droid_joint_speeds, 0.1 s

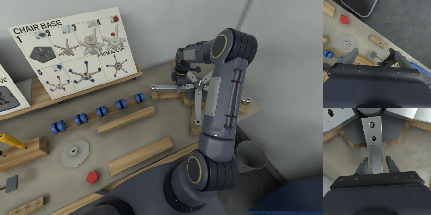R joints 19 42 -1 80 -17 52 -82, 529 -366 857, 3 8 -100, -95 31 0, 54. L joints -21 -26 -36 110 -35 87 16, 228 423 1083, 0 0 -100, -48 88 0, 110. Torso joints 505. Base. Camera 37 -31 1507, 51 -24 -82, -43 -90 0

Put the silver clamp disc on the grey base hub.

[-0.31, -0.35, -0.02, 0.16, 0.02, 0.23, 0.40, 0.47, 0.00, 0.00, 0.00, 0.00, 0.00, 0.00, 0.00, 0.00, 0.000, 0.000, 0.000, 0.00]
